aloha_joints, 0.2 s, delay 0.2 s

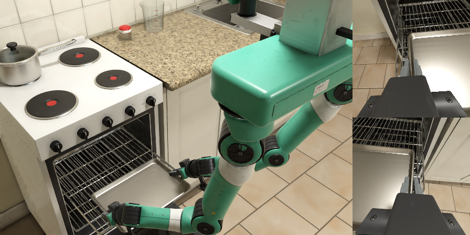R joints -47 21 55 -45 -46 67, 421 78 607, 74 6 -67, 7 -100 -1, 12. L joints 39 6 77 37 -47 -52, 405 396 608, 74 4 -67, 7 -100 1, 12. Torso joints 214. Base. Camera -397 695 1643, 64 -49 -59, -61 -79 0
[0.686, 0.103, 1.347, 0.640, -0.823, -0.902, 0.15, -0.825, 0.366, 0.960, -0.778, -0.807, 1.165, 0.15, 0.214, 0.000, 0.000, 0.000]

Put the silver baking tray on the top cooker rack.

[0.678, 0.099, 1.348, 0.630, -0.809, -0.897, 0.00, -0.830, 0.375, 0.946, -0.786, -0.812, 1.164, 0.00, 0.214, 0.074, 0.012, 0.000]
